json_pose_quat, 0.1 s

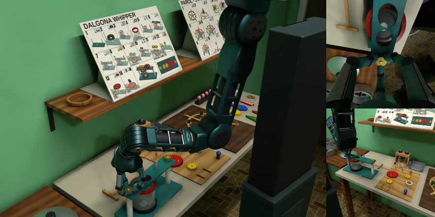R 240 306 940, 0 0 -100, -99 13 0, 19, tips 0 -16 151, 15 9 151, -17 10 152. Base. Camera -524 797 1698, 68 -57 -45, -64 -77 0
{"arm": {"position": [0.240, 0.306, 0.940], "rotation": [0.000, -0.658, 0.753, 0.001], "gripper": 0.019, "thumb": [0.000, -0.016, 0.151], "index": [0.015, 0.009, 0.151], "middle": [-0.017, 0.010, 0.152]}, "base": [0.000, 0.000, 0.000]}

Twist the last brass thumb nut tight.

{"arm": {"position": [0.240, 0.308, 0.941], "rotation": [0.000, -0.648, 0.762, 0.001], "gripper": 0.027, "thumb": [-0.001, 0.013, 0.132], "index": [-0.024, -0.008, 0.119], "middle": [0.025, -0.013, 0.114]}}
